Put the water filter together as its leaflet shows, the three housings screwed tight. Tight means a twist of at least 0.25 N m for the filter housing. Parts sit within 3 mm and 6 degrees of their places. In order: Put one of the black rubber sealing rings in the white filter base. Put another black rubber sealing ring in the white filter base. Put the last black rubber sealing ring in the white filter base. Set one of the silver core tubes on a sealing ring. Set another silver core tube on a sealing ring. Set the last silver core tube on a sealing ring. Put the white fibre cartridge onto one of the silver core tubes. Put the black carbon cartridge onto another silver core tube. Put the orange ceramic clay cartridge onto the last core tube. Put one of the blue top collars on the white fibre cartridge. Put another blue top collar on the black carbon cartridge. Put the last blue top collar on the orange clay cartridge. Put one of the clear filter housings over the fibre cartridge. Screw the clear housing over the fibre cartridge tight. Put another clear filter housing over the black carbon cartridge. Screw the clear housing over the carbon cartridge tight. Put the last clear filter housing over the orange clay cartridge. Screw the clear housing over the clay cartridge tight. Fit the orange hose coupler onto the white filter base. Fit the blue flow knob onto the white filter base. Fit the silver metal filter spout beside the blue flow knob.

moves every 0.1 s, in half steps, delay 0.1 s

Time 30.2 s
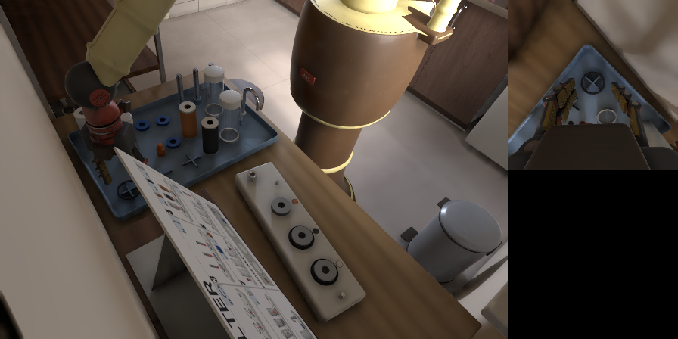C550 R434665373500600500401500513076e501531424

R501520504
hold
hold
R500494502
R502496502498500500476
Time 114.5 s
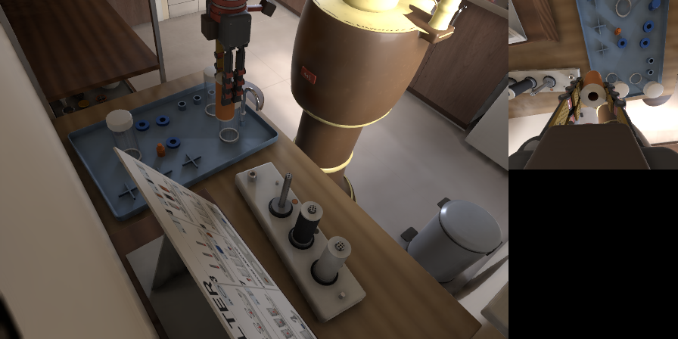C550 R494611397499600501453499588041e544465448

R576478416
R579490417
R579500417
R579510419
R577518420
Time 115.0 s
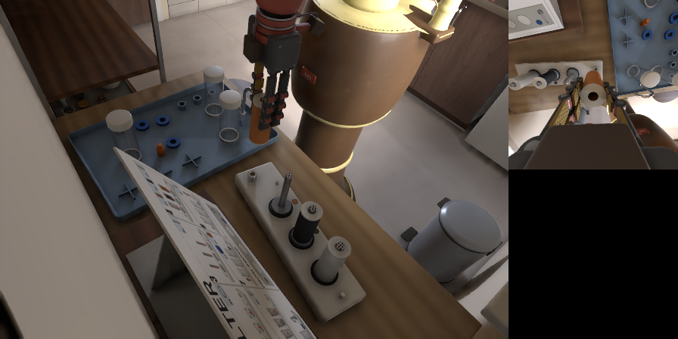C550 R513608376499600501453499588041e554464440

R569522431
R556522443
R539516462
R525510476
R513502492
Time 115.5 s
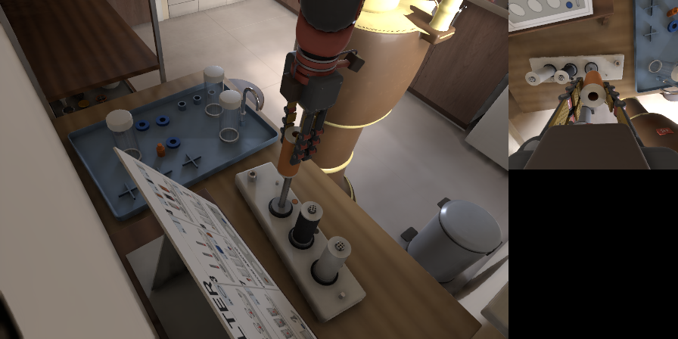C550 R527614361500600501453499588041e558469429

hold
hold
R500496502
hold
hold
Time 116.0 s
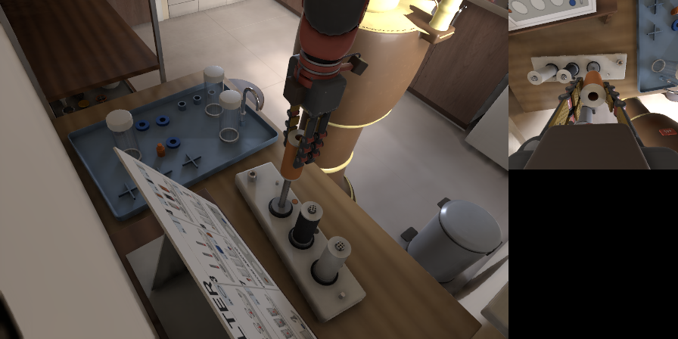C550 R528615360500600500453500588041e559470428

R498500502
R498504502
R499508504
R500508502
R500508502
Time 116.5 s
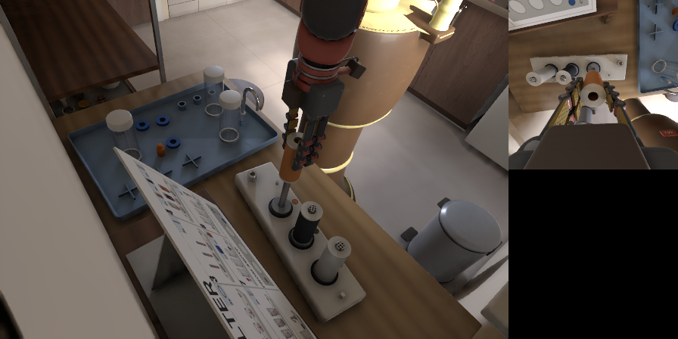C550 R528616360500600500453500588041e558471427

R501510504
R501514504
R501520504
R500528502
R500540502
